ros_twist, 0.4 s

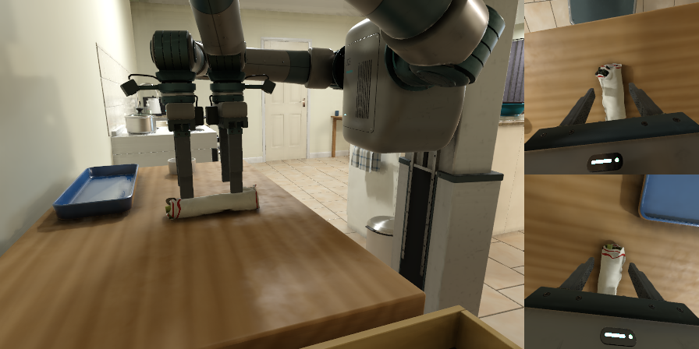R 534 117 61, 0 0 -100, 20 -98 0, 82. L 439 97 61, 0 0 -100, -20 98 0, 81. Base. Camera 440 742 235, -10 -96 -24, -99 11 -2

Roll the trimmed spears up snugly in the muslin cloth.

right_twist: {linear: {x: 0.002, y: 0.000, z: -0.064}, angular: {x: 0.00, y: 0.00, z: 0.00}}
right_gripper: {position: 0.080}
left_twist: {linear: {x: 0.000, y: 0.000, z: -0.062}, angular: {x: 0.00, y: 0.00, z: 0.00}}
left_gripper: {position: 0.083}
cmd_vel: {linear: {x: 0.000, y: 0.000}, angular: {z: 0.000}}
